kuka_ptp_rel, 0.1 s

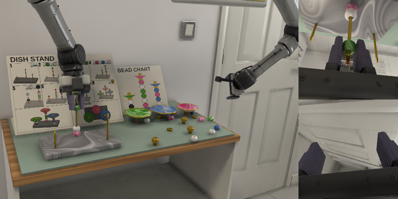R joints 1 55 -81 106 -52 -79 38, 249 -343 925, 83 -30 -47, 44 -16 88, 94. L joints 6 85 -77 113 57 -45 42, 97 484 961, -31 0 -95, 1 -100 0, 22. Torso joints 775. Base. Camera -898 745 1304, 84 -46 -29, -46 -88 5

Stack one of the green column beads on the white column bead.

L: PTP_REL {A1 1.09, A2 -1.96, A3 0.39, A4 -2.41, A5 3.91, A6 -4.57, A7 -3.10}
L: GRIP(0.7)
